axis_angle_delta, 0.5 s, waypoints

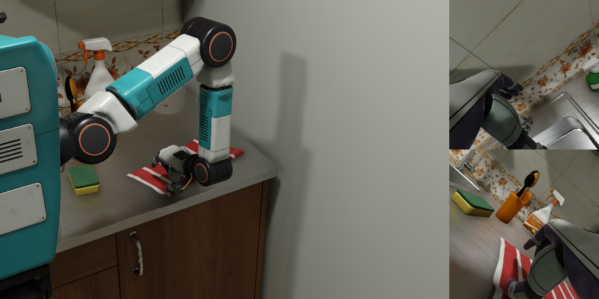R 252 -466 34, 50 8 -86, 85 15 50, 34, tips 15 12 122, 15 85 123, 6 36 87, -9 32 78, -18 32 70. L 563 -97 309, 0 0 -100, -100 0 0, 93, tips 15 10 122, 21 -103 119, 4 -105 123, -13 -106 119, -28 -102 98. Camera -1085 204 1086, 70 -46 -54, -53 -85 3

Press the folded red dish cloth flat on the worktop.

right position: -0.7 -0.2 0.0; gripper: 3.7; thumb: 0.0 -0.3 0.0; index: 0.0 0.0 0.0; middle: 0.0 0.0 0.0; ring: 0.0 0.0 -0.1; little: 0.0 0.0 0.1
left position: 0.0 0.0 0.0
